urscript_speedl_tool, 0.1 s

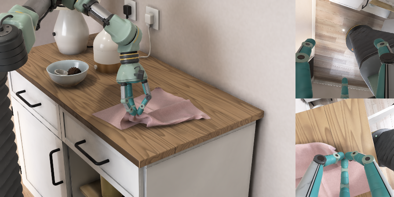R -40 703 1352, 11 93 -34, -98 16 13, 3, tips 0 -10 145, 8 4 144, -7 4 144. L -682 460 1528, 0 100 0, 99 0 -15, 142, tips 0 82 147, 71 -41 147, -71 -41 147. Camera 757, 0 44 90, 100 0 0

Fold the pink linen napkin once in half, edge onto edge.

speedl(in_tool([-0.067, 0.022, -0.067, -0.07, -0.15, 0.57]), a=5) # right
rq_move(255) # right
set_thumb([0.000, 0.000, 0.000]) # right
set_index([0.000, 0.000, 0.000]) # right
set_middle([0.000, 0.000, 0.000]) # right
speedl(in_tool([0.000, 0.000, 0.000, 0.00, 0.00, 0.00]), a=5) # left
rq_move(0) # left
set_thumb([0.000, 0.000, 0.000]) # left
set_index([0.000, 0.000, 0.000]) # left
set_middle([0.000, 0.000, 0.000]) # left
